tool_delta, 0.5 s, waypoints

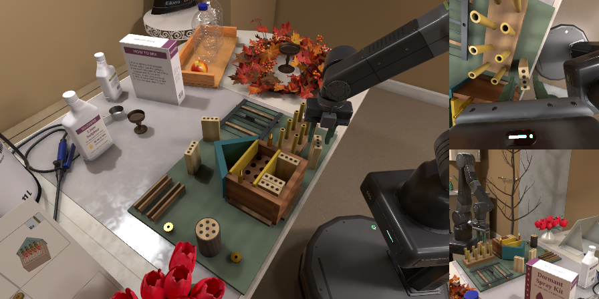R 255 550 557, 0 100 0, 98 0 -19, 36. Camera 671, -2 73 69, 100 2 0

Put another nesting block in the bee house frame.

R500500509500500500464
